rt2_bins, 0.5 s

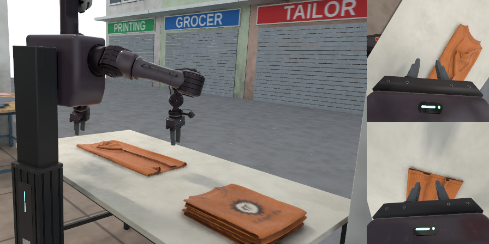R 439 -290 150, 10 1 -100, -99 -7 -10, 40. L 279 192 159, 23 29 -93, 93 21 30, 40. Base. Camera -897 -1092 524, 85 49 -18, 50 -86 5

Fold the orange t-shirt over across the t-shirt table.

0 128 127 128 128 128 128 163 128 127 128 128 128 128 163 97 30 171
